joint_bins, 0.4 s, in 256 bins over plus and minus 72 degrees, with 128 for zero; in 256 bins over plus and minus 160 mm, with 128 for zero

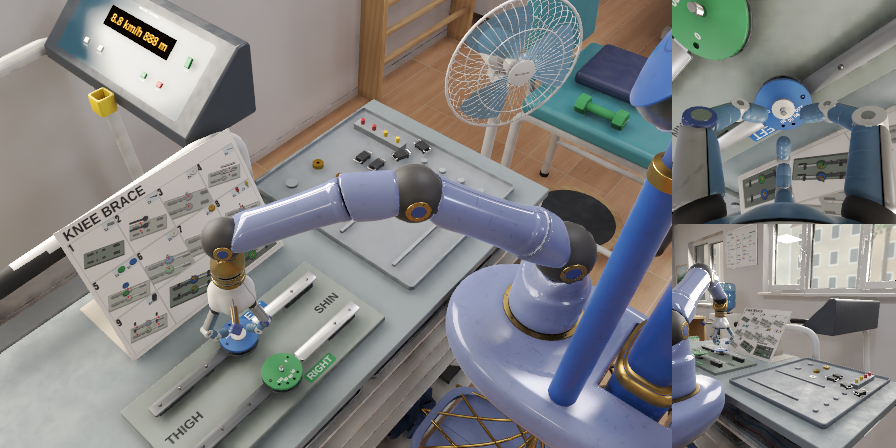R joints -44 54 2 56 -2 69 23, 490 437 75, 0 0 -100, 92 39 1, 40, tips 0 -28 132, 24 14 133, -24 14 133. Torso joints 538. Base. Camera -133 888 1138, 44 -53 -72, -76 -65 1

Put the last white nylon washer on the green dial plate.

129 127 128 129 128 128 127 71 128 128 128 128 128 128 128 128 128 128 128 128 128
